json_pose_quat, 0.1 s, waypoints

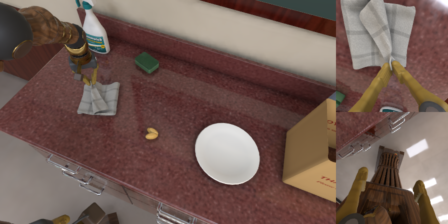R 299 19 1143, 0 -1 -100, 0 -100 1, 100. L 408 579 934, 0 0 -100, -100 7 0, 1. Camera 443 -20 1574, 25 47 -85, 92 -39 6
{"right": {"position": [0.299, 0.019, 1.143], "rotation": [0.003, 1.000, 0.000, 0.000], "gripper": 0.100}, "left": {"position": [0.408, 0.579, 0.934], "rotation": [0.000, 0.682, -0.732, -0.002], "gripper": 0.001}}

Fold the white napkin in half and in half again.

{"right": {"position": [0.299, 0.018, 1.143], "rotation": [0.003, 1.000, 0.000, 0.001]}, "left": {"position": [0.408, 0.583, 0.942], "rotation": [0.001, 0.793, -0.609, 0.001], "gripper": 0.000}}
